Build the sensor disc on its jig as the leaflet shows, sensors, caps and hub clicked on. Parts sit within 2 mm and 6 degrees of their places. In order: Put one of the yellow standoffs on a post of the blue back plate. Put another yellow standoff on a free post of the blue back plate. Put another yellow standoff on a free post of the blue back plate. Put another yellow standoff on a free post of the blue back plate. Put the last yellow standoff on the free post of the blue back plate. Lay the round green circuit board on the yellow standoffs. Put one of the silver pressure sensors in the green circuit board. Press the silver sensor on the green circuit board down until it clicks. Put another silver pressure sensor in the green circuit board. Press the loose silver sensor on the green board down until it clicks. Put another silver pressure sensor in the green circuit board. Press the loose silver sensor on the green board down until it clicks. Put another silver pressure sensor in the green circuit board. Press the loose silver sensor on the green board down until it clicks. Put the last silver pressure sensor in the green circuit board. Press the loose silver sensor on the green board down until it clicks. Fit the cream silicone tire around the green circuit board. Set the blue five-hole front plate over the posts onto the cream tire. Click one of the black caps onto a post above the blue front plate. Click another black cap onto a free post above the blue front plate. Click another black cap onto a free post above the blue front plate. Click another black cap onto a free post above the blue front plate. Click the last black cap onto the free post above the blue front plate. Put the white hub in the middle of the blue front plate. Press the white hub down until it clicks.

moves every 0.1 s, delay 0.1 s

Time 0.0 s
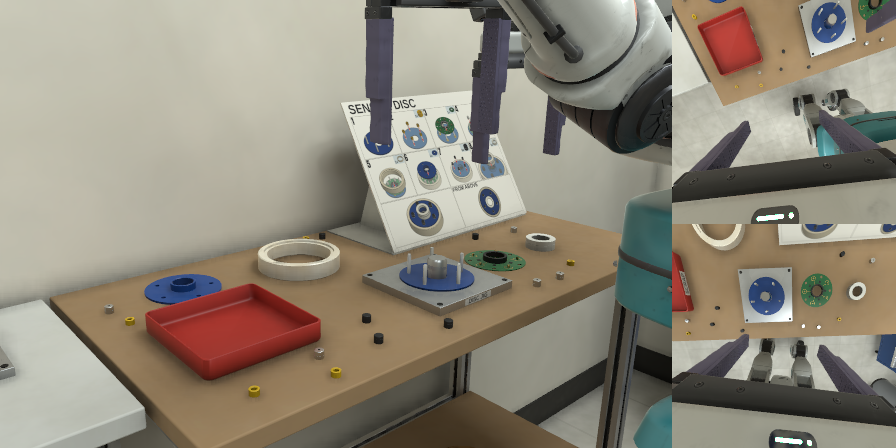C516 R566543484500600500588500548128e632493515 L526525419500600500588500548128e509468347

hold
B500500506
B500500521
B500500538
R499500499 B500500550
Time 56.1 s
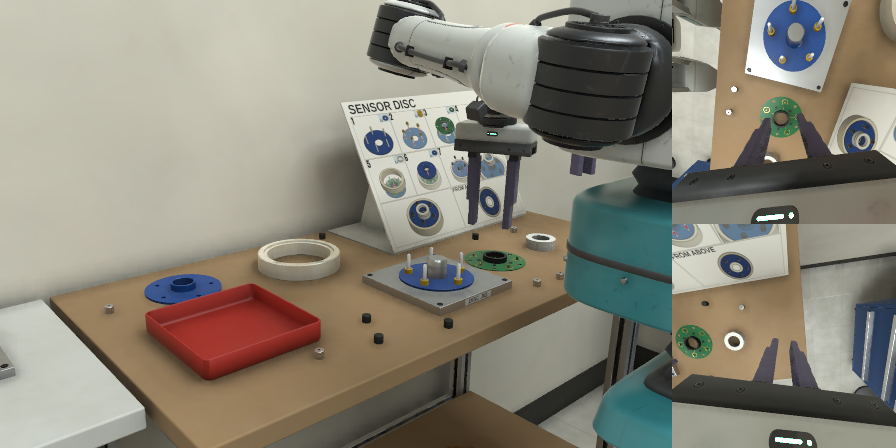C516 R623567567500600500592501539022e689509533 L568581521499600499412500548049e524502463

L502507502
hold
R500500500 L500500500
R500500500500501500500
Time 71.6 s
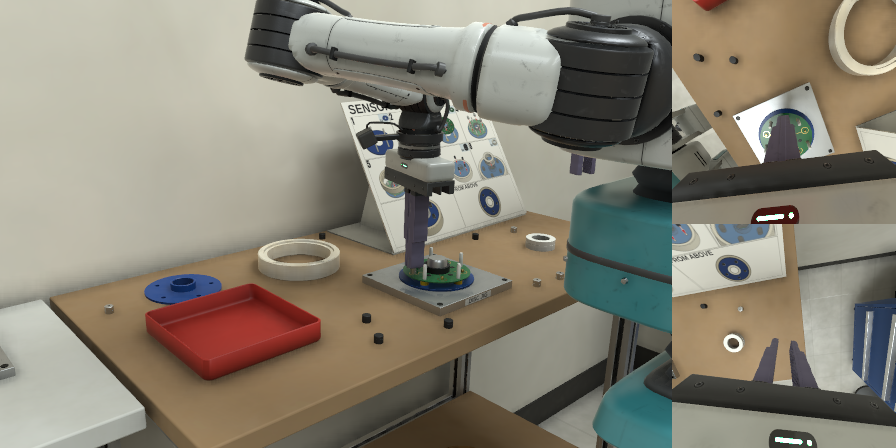C516 R623567568500600500592500539022e689508533 L531587490499600500460500591000e487501432

L500508500
L500510500
L500513500
hold
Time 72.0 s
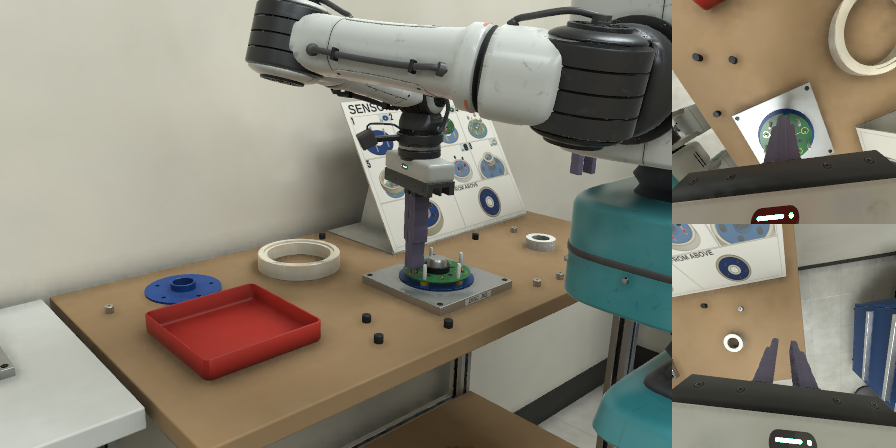C516 R623567568500600500592500539022e689508533 L531588490499600500460499591000e487501432

hold
hold
L500505499
L500496499
L498484499
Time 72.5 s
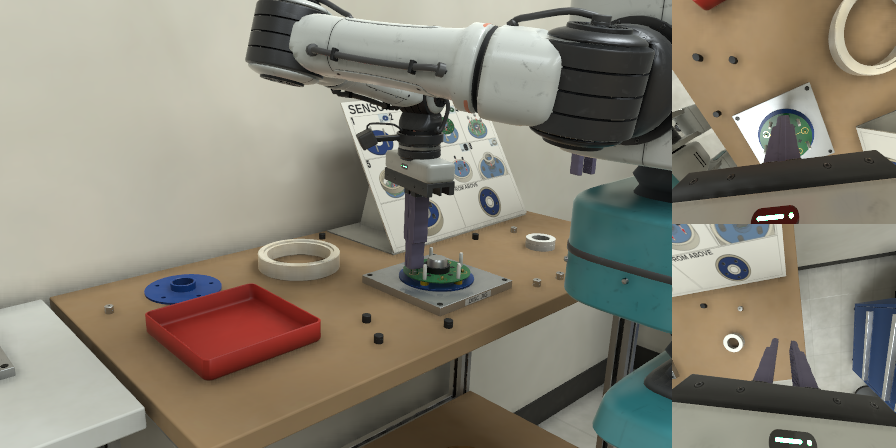C516 R623567568500600500592500539022e689508533 L531588490499600500460499591000e487501432

L493473498500501500527
R500499500 L478476496500503501500
L463485493499505502500e490491478
L453494491499506502500e489495475
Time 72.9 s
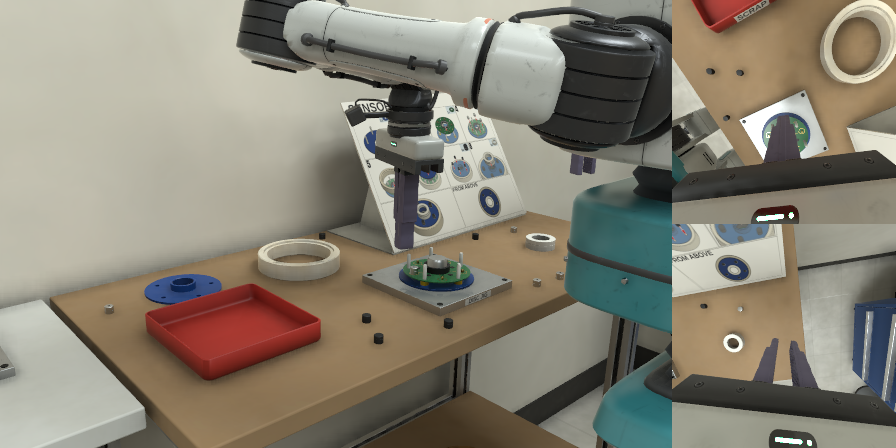C516 R623567568500600500592500539022e689508533 L524579488498600500462499593002e486497428

L449498490499506502500
L447499490499506503500
L447500490499506503500
L447501490499506503500
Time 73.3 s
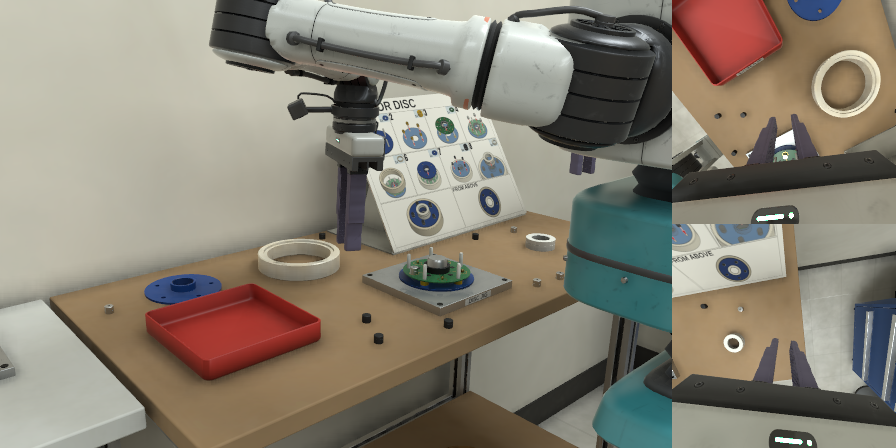C516 R623567568500600500592500539022e689508533 L502577484495600499471500596027e481496416

L448501489499507503500
L448500490499507503500
L447499490499506503500
L447500490499506503500e498500488
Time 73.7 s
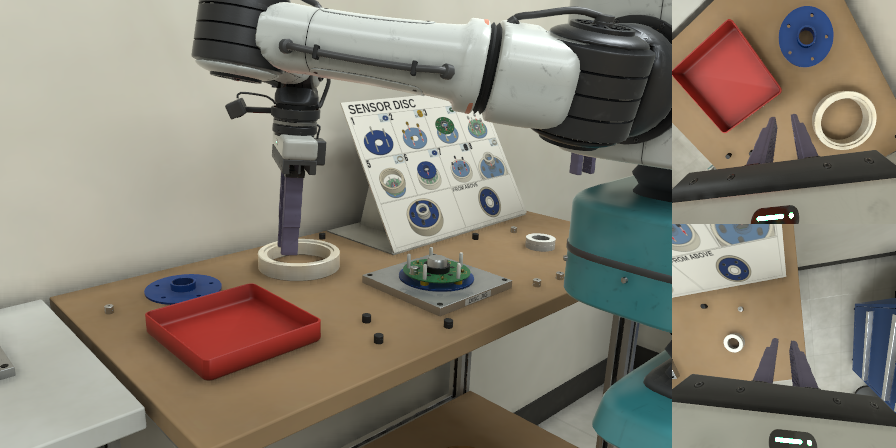C516 R623567568500600500592500539022e689508533 L479577480492600498481500598027e478498408

L448500490500506504500e498501490
L448499490500507504500e498503492
L448500490500507503500e499502495
L448501490500506503500
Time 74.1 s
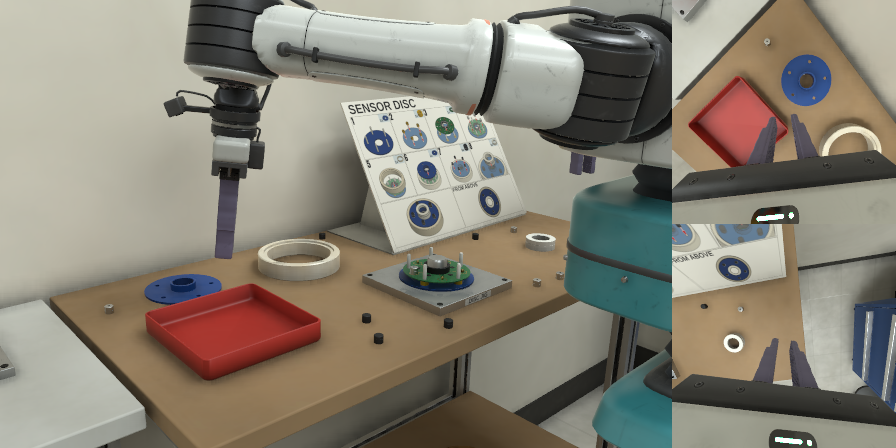C516 R623567568500600500592500539022e689508533 L458577476488599499489500599027e477499403

L447500490500506504500
L447500490500507504500
L448501490500507503500
L452506492500506503500
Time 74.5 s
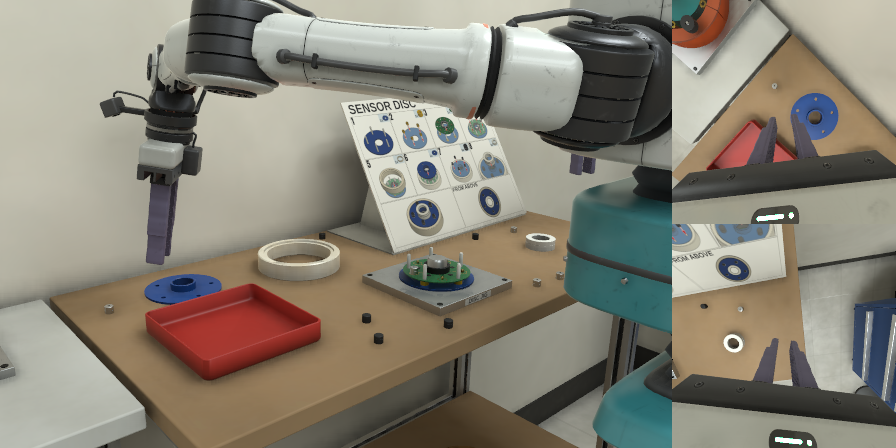C516 R623567568500600500592500539022e689508533 L435578471484599500499500600027e477501404

L458512493500505503500
L472515495500504503500
L485514498
L495508500
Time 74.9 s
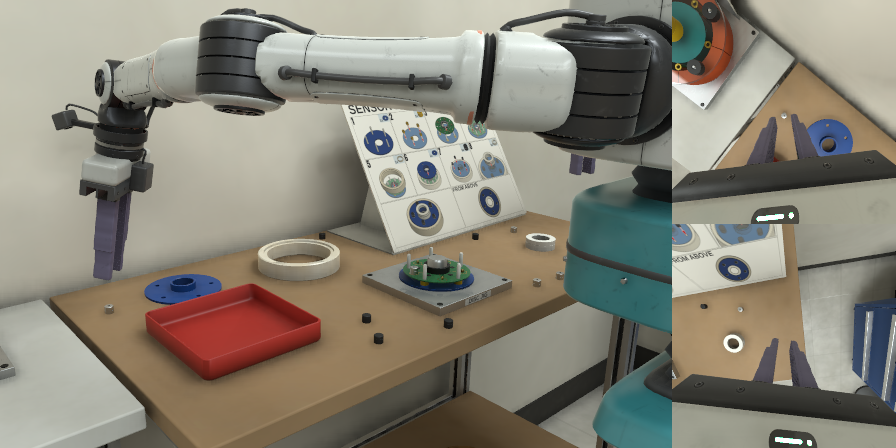C516 R623567568500600500592500539022e689508533 L417583468481598501507500600027e478506409

L499503501
hold
hold
L500509500
L500518500
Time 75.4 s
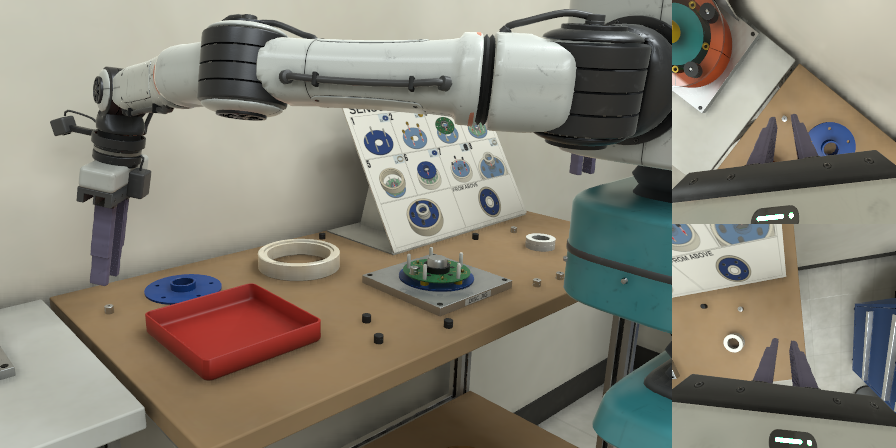C516 R623567568500600500592500539022e689508533 L416584468480598501507500600027e478508410

L500523500
L500522500
L500517500
L500512500
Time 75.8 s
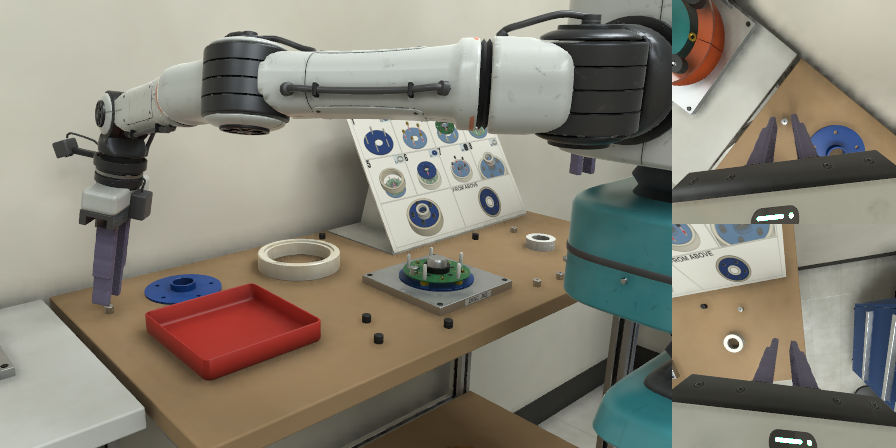C516 R623567568500600500592500539022e689508533 L416593468480598501507500600027e478512411

L500506500
hold
hold
hold
L500500500500500500473
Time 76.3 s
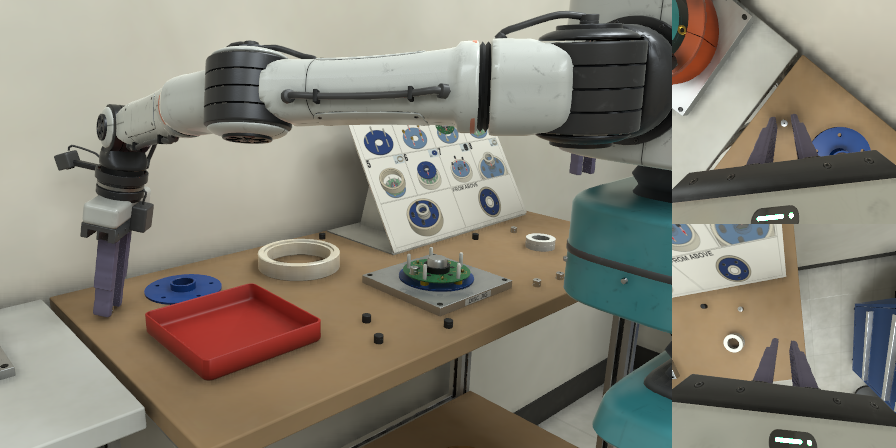C516 R623567568500600500592500539022e689508533 L416596468480598501507500600027e478513412

hold
hold
hold
hold
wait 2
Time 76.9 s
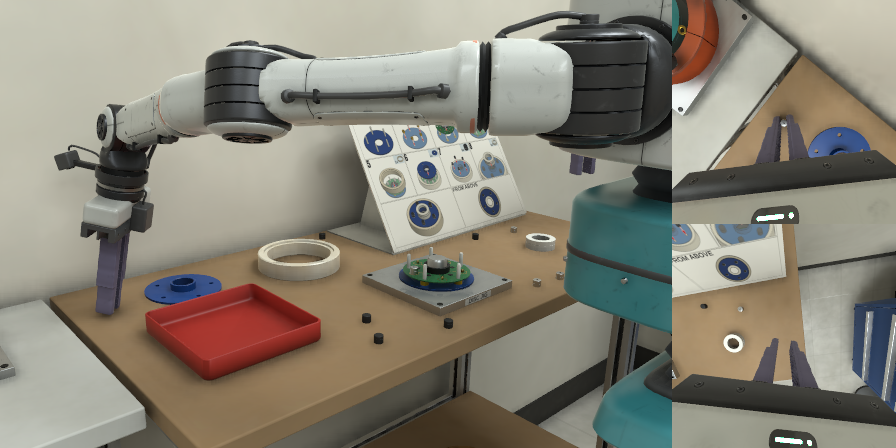C516 R623567568500600500592500539022e689508533 L416596468480598501507500600012e478513412

hold
L500496500
L500489500
L501479500
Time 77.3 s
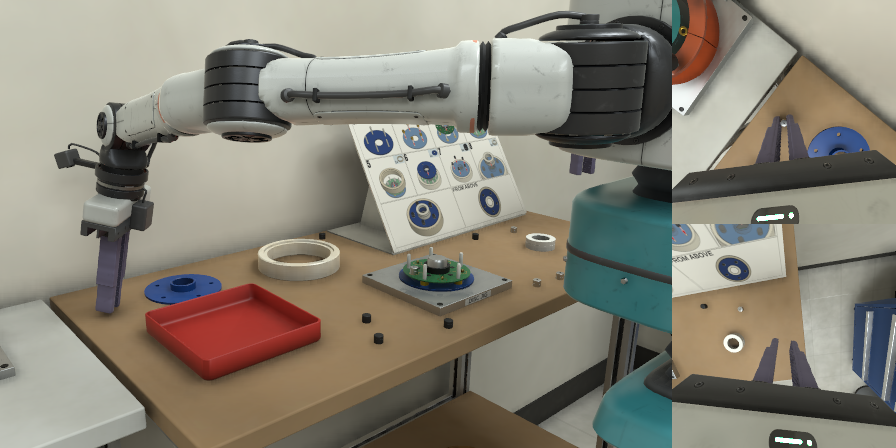C516 R623567568500600500592500539022e689508533 L416595468480598501507500600012e478513412

L504469500
L514467503
L528473505500501500500
L540483507
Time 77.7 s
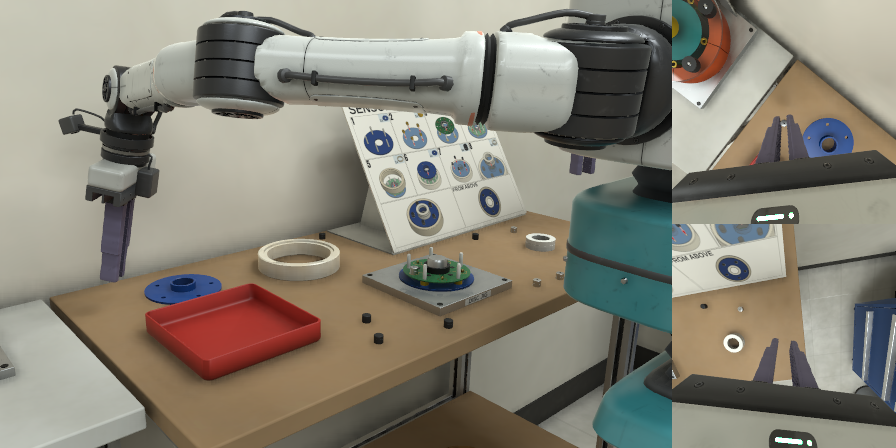C516 R623567568500600500592500539022e689508533 L421582469479598502508500600012e477507408

L547492508500501499500e499486484
L552498509499502499500
L553500509499502499500
L553501509
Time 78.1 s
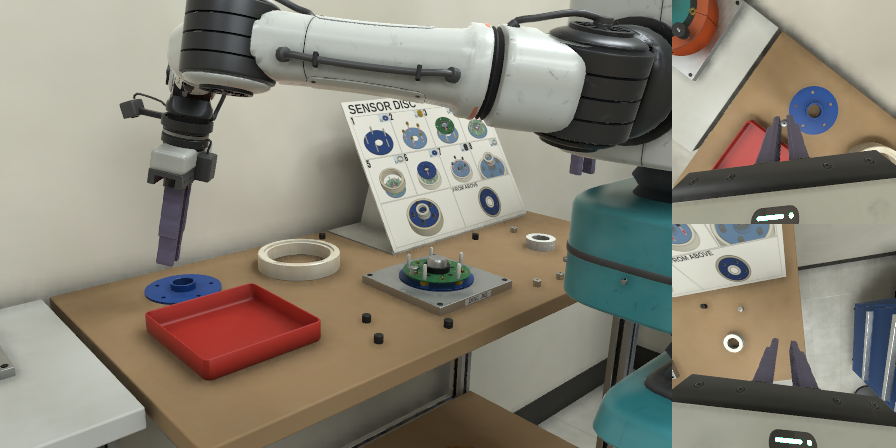C516 R623567568500600500592500539022e689508533 L441579472479598502510500599011e477501400

L553501509500501498500
L552501510500502499500
L552501510500502499500
L553501510500502499500
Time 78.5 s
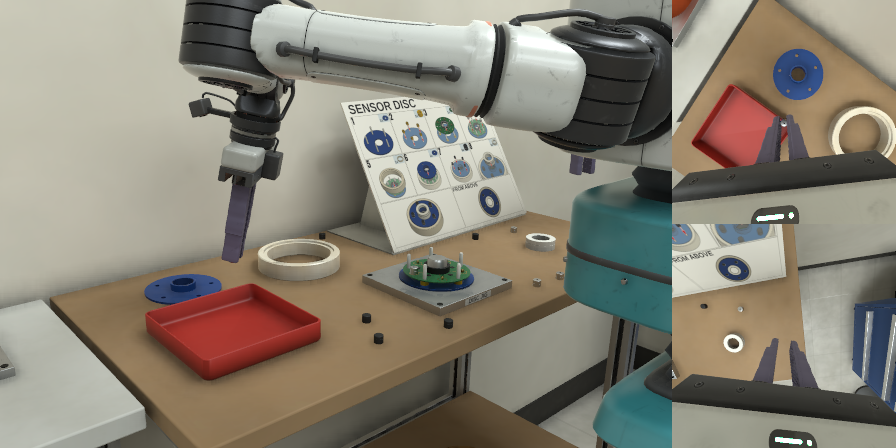C516 R623567568500600500592500539022e689508533 L461579476479598502512500599011e477499400

L553500510e503494516
L553500509500501499500e505492521
L552501509500502499500
L552501510
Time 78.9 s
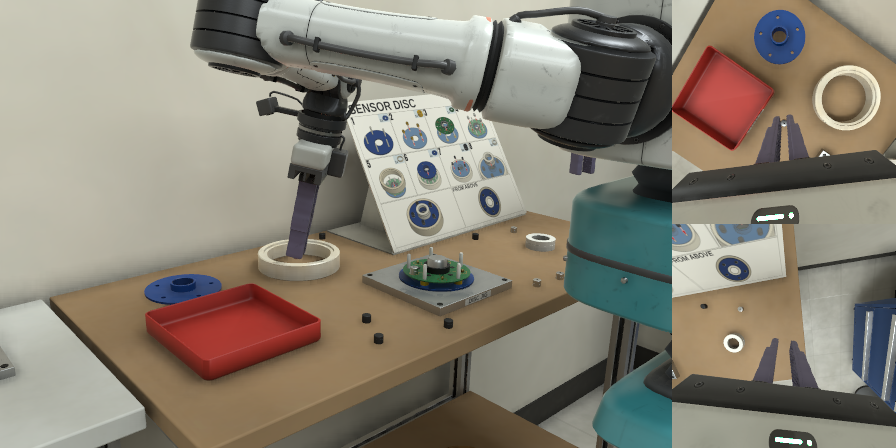C516 R623567568500600500592500539022e689508533 L488579480480598503514500599011e478497407

L552500510500502499500
L553500509
L553500509500502500500
L552500510
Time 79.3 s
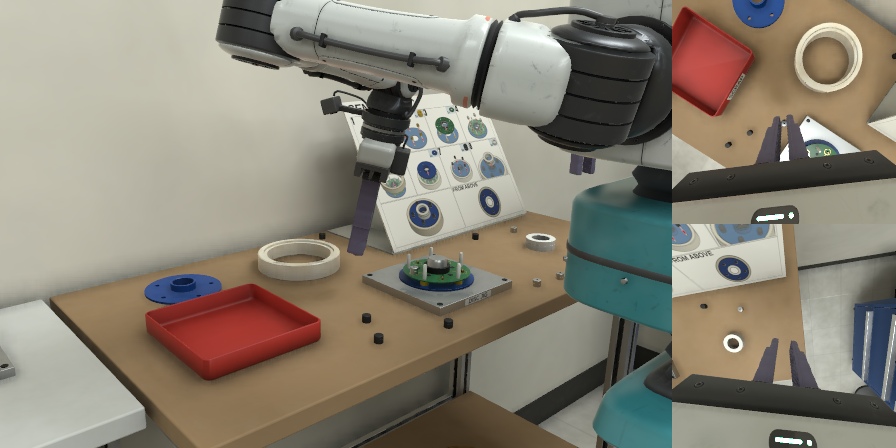C516 R623567568500600500592500539022e689508533 L510579484480598504517500599011e482496419

L552500510500502499500
L552501509e523497536
L552501509500502499500
L548501509
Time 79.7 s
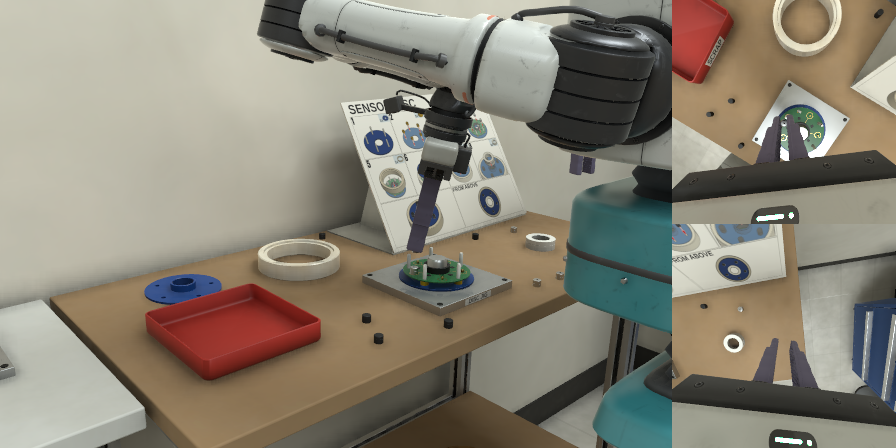C516 R623567568500600500592500539022e689508533 L530579488480598504519500598011e491495435

L541503508500501500500
L529504506
L515504503
L506503501
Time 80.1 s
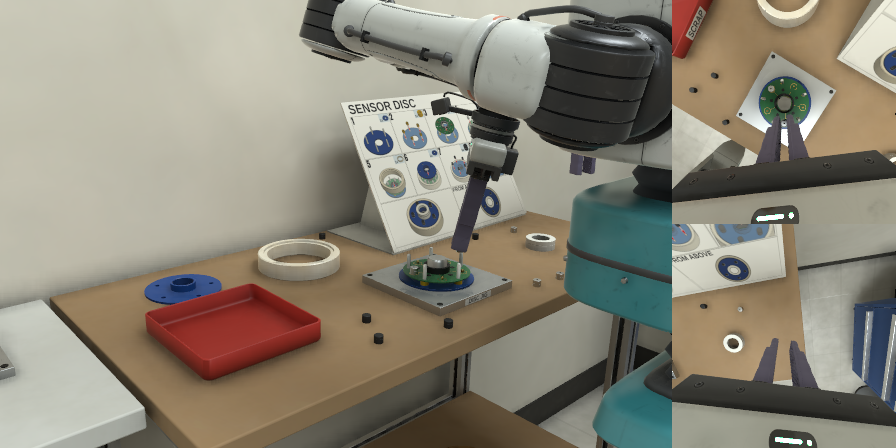C516 R623567568500600500592500539022e689508533 L549580491480598504520501598011e502495448

hold
hold
hold
L500502500
L499505500
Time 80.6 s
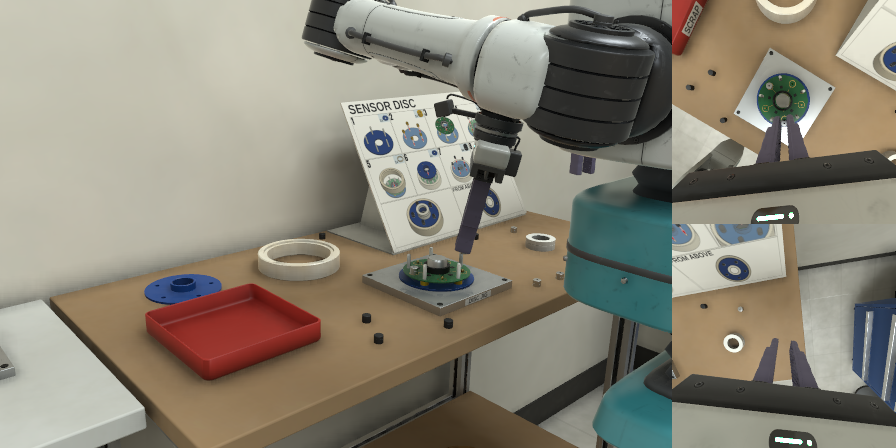C516 R623567568500600500592500539022e689508533 L550581491480598504521500598011e502496448

L500512500
L500517500
L500514500
L500509500
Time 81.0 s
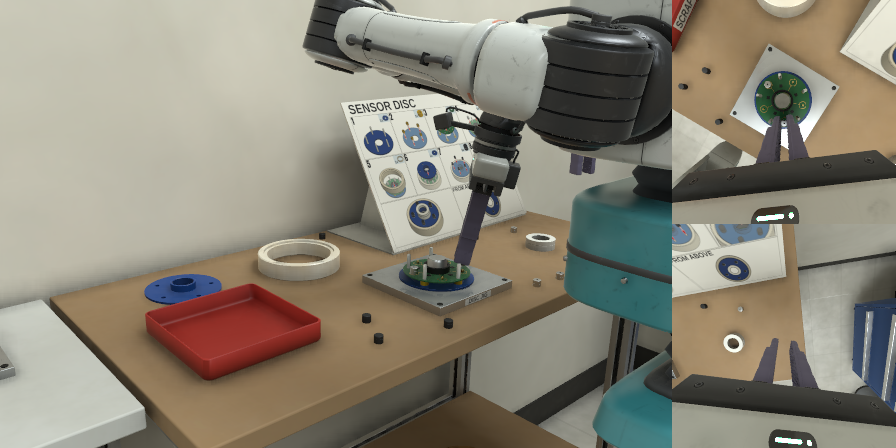C516 R623567568500600500592500539022e689508533 L550587491480598504520500598011e503499449

L500506500
L500504500
L500502500
hold
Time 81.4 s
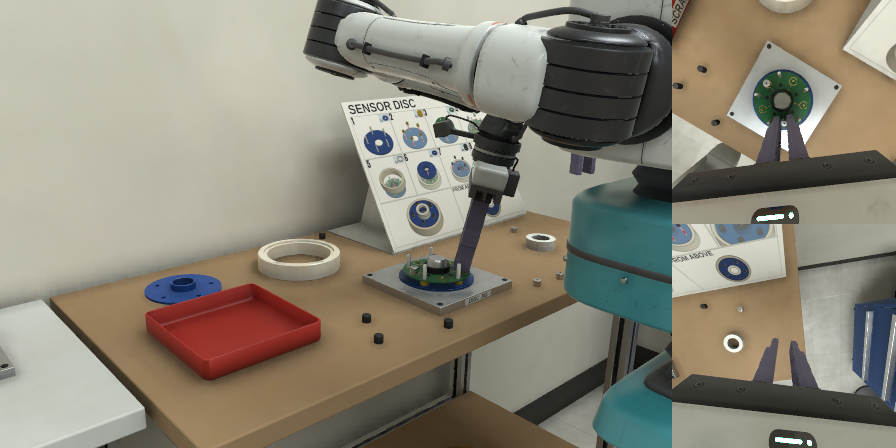C516 R623567568500600500592500539022e689508533 L550589491480598504520500598011e503500450

hold
hold
L500501500500501500510
hold
hold
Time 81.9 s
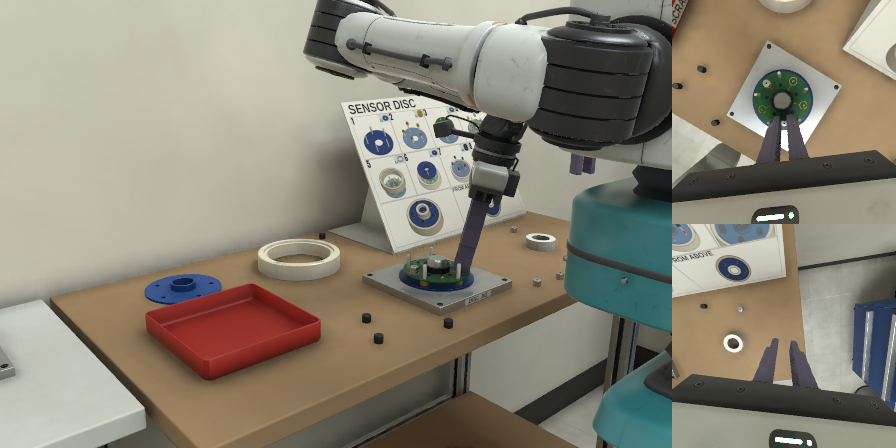C516 R623567568500600500592500539022e689508533 L550589491480598504521500598011e503500450

hold
L500497500
L500491500
L500489500500500497500
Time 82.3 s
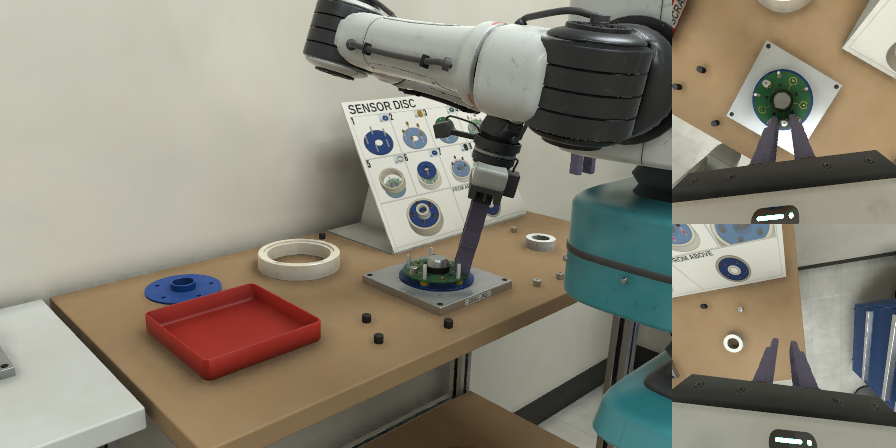C516 R623567568500600500592500539022e689508533 L550589491480598504521500598021e503500450

L501493500499500492500
L501498500497500488500
L501500500497500487500
L501500500498500489500
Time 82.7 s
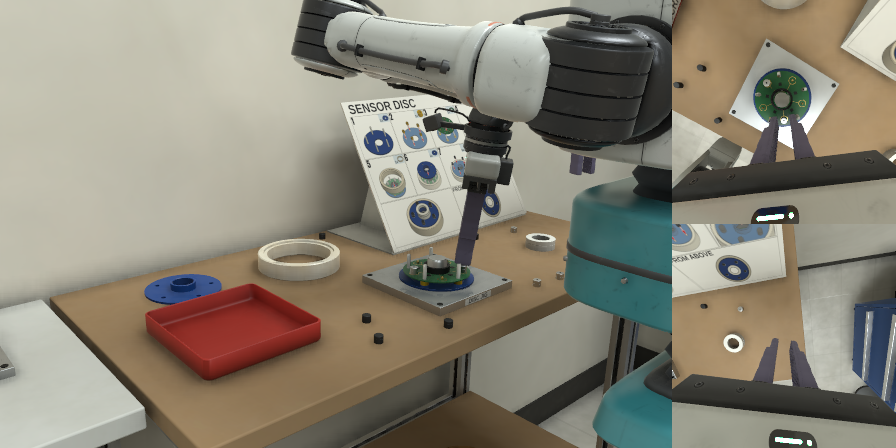C516 R623567568500600500592500539022e689508533 L550586491490600502521500598021e498501445

hold
hold
hold
L500500500500499500479
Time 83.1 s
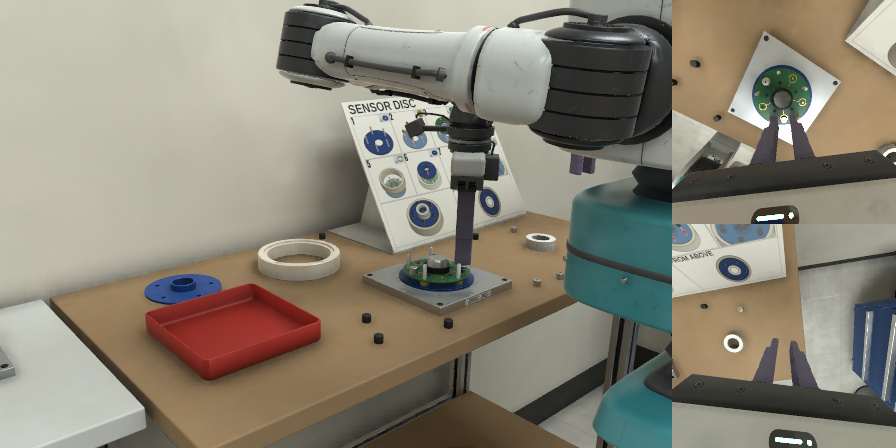C516 R623567568500600500592500539022e689508533 L550586491500600500521500598021e495503442

L500500500
L500500500500500500500
hold
hold
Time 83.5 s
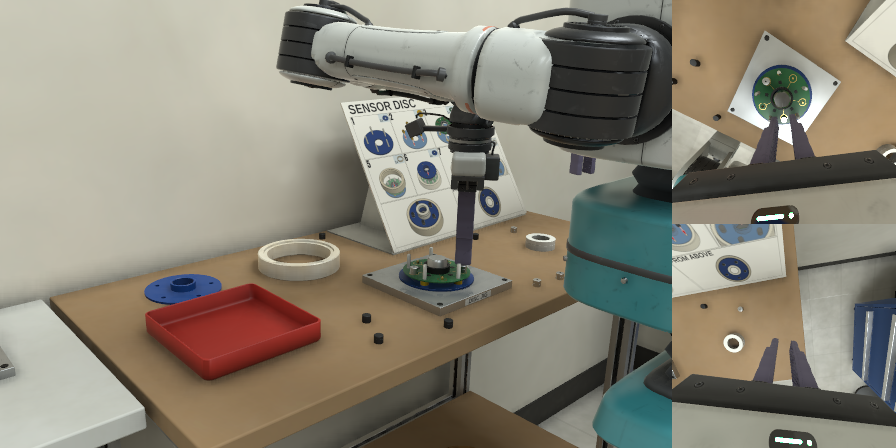C516 R623567568500600500592500539022e689508533 L550585491500600500521500598021e495503442

hold
L500502500
L500506500
L500506500
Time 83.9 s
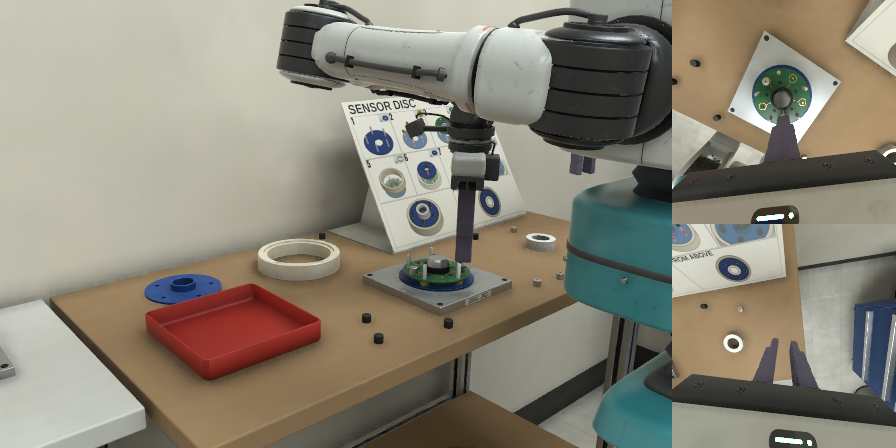C516 R623567568500600500592500539022e689508533 L550586491500600500521500598000e495503442

L500504500
hold
hold
L500505500
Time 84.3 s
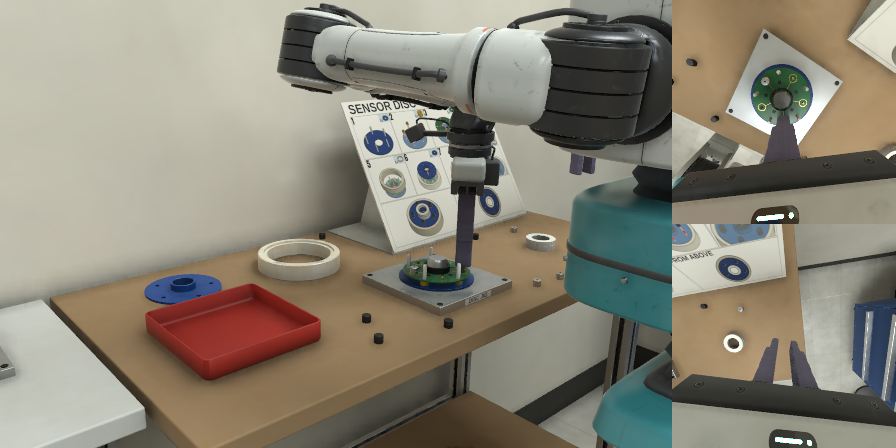C516 R623567568500600500592500539022e689508533 L550587491500600500521500598000e495504442

L500508500
L500510500
L500513500
hold
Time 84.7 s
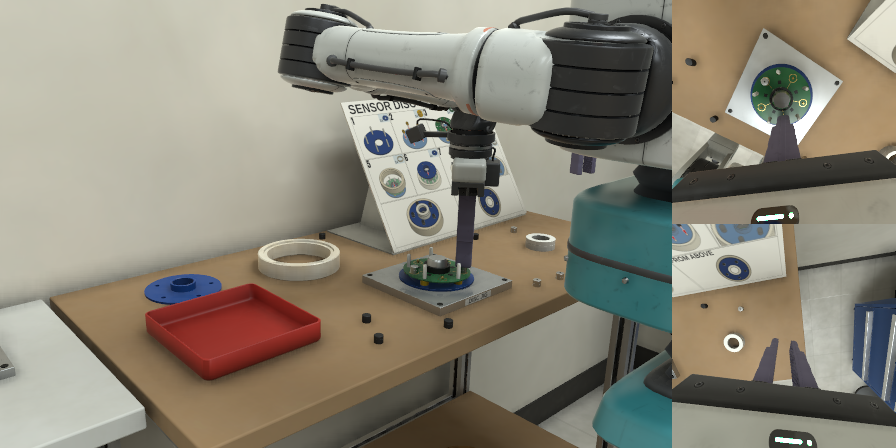C516 R623567568500600500592500539022e689508533 L550588491500600501521499598000e495504443

hold
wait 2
L499506499
L499499499
L500487500
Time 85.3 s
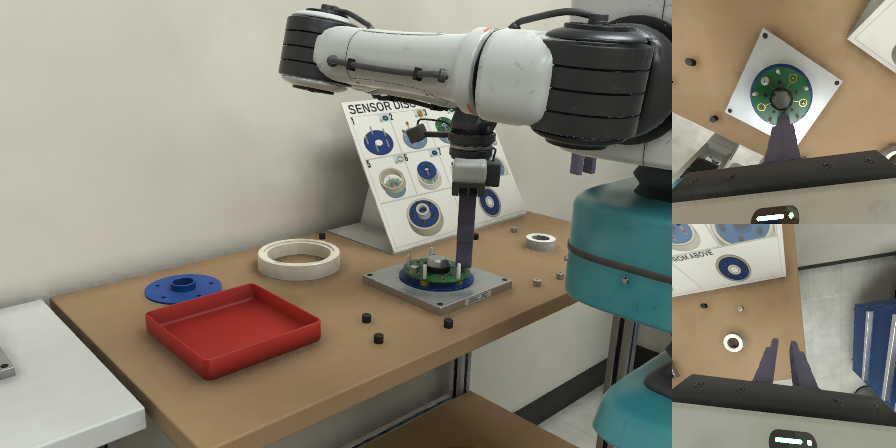C516 R623567568500600500592500539022e689508533 L550588491500600501521499598000e495504443

L503475500500502500527
L512476500500507500500
L519485501500512500500
L525492503500515500500
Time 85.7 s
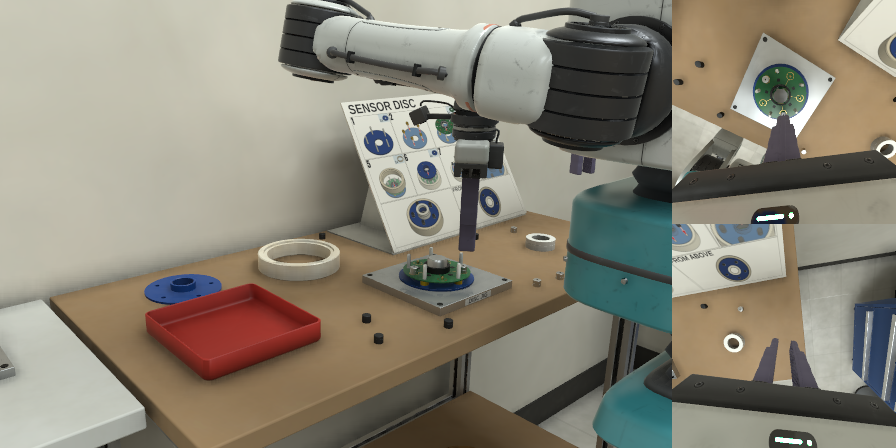C516 R623567568500600500592500539022e689508533 L552580491500600500525500597000e496500443

L527496503500516500500
L528498502500516500500
L529500502500516500500
L529502502500517500500
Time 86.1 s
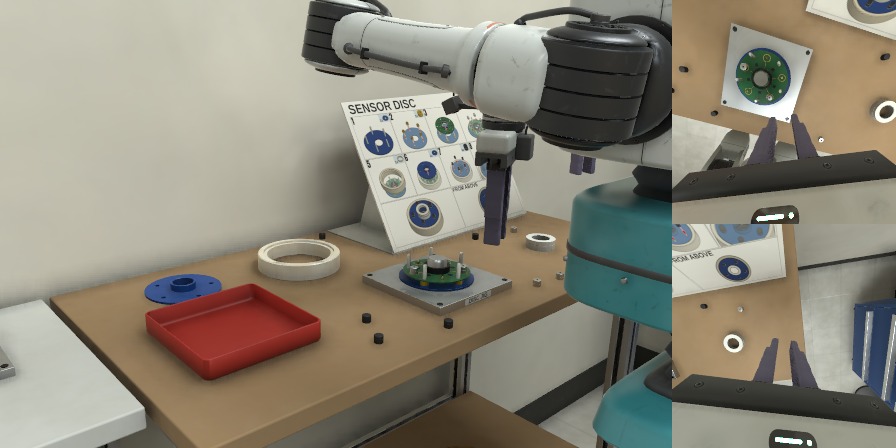C516 R623567568500600500592500539022e689508533 L564578492500600500547500588027e503500450

L528504502500517500500e520500515
L526508502500516500500
L523512502500514500500
L516513501500509499500
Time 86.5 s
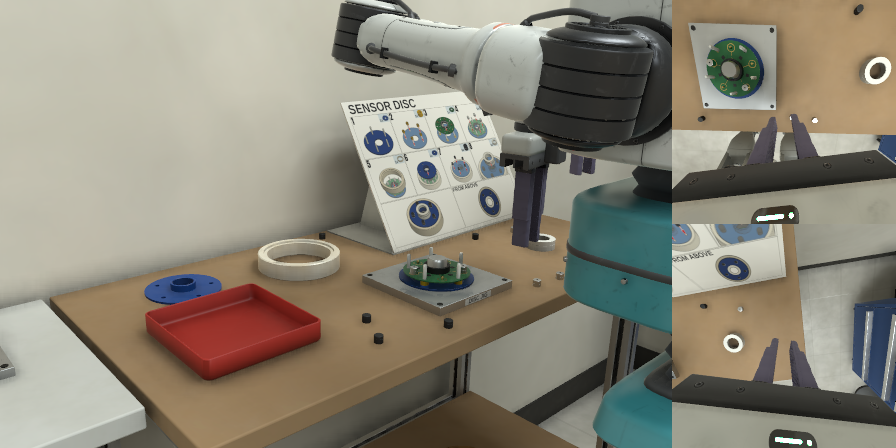C516 R623567568500600500592500539022e689508533 L576579493499600500568500573027e512500456

L508512501500505499500
L503507501
hold
hold
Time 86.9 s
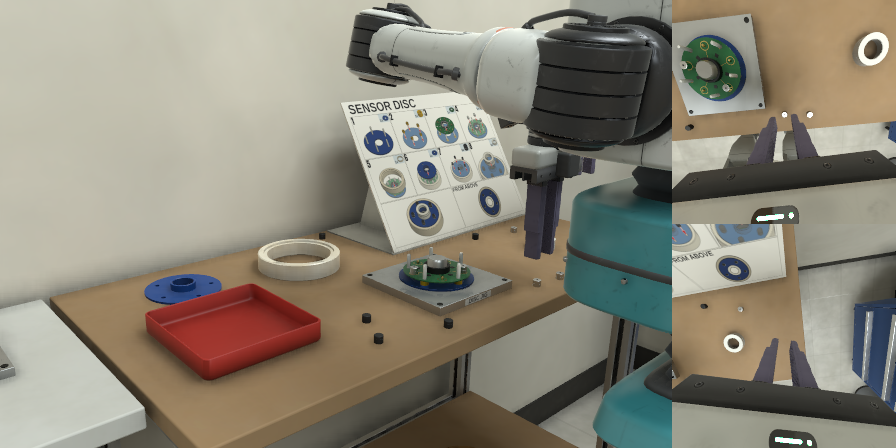C516 R623567568500600500592500539022e689508533 L581584493500600500575500566027e515503459

hold
L500509500
L501519499
L500524499
L500523500
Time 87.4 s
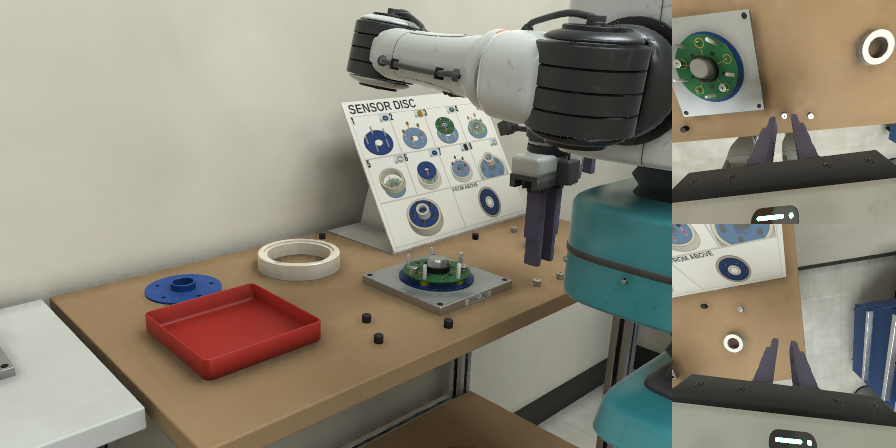C516 R623567568500600500592500539022e689508533 L581588493500600500574500567027e515505459

L500518500
L501512500
L500506501
hold
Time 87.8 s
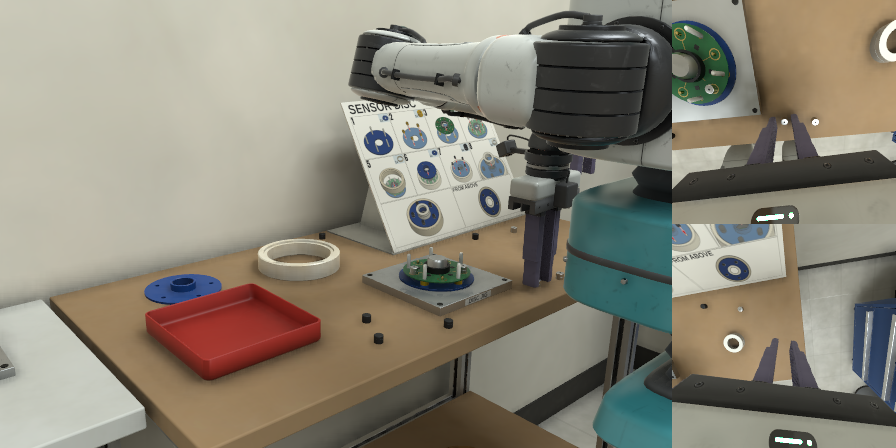C516 R623567568500600500592500539022e689508533 L581596493500600500574500567027e516510460

hold
hold
L500500500500500500473
hold
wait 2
